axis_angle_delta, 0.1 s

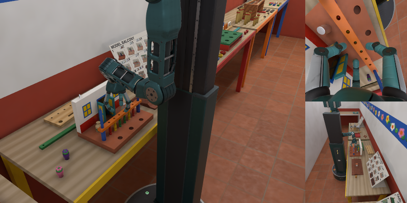R 7 -282 127, -2 8 -100, 83 55 3, 57, tips 0 -37 153, 32 18 153, -32 18 153. Base. Camera 698 449 774, -67 -52 -53, -61 79 0

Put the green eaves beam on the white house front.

position: 0.6 -1.0 3.0; rotation: 0.04 -0.06 -1.00 0.4; gripper: 5.6; thumb: 0.0 -0.1 0.0; index: 0.0 0.0 0.0; middle: 0.0 0.0 0.0
base: 0.0 0.0 0.0
